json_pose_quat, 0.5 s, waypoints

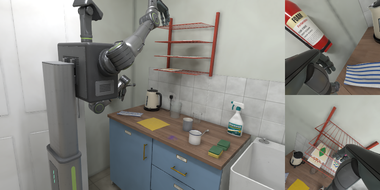R 709 35 1715, 0 0 -100, 100 0 0, 114, tips 18 -13 147, 25 124 148, 5 125 149, -15 125 145, -33 123 122. L 601 368 1040, 0 15 -99, -45 -88 -13, 35, tips 18 -29 148, 25 -82 149, 5 -82 149, -15 -82 144, -33 -84 130. Camera -463 -955 1497, 69 68 -24, 70 -71 3
{"right": {"position": [0.709, 0.035, 1.715], "rotation": [0.000, -0.707, -0.707, 0.002], "gripper": 0.114, "thumb": [0.018, -0.013, 0.147], "index": [0.025, 0.124, 0.148], "middle": [0.005, 0.125, 0.149], "ring": [-0.015, 0.125, 0.145], "little": [-0.033, 0.123, 0.122]}, "left": {"position": [0.601, 0.368, 1.040], "rotation": [0.074, -0.970, 0.231, 0.020], "gripper": 0.035, "thumb": [0.018, -0.029, 0.148], "index": [0.025, -0.082, 0.149], "middle": [0.005, -0.082, 0.149], "ring": [-0.015, -0.082, 0.144], "little": [-0.033, -0.084, 0.130]}}

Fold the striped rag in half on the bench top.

{"done": true}
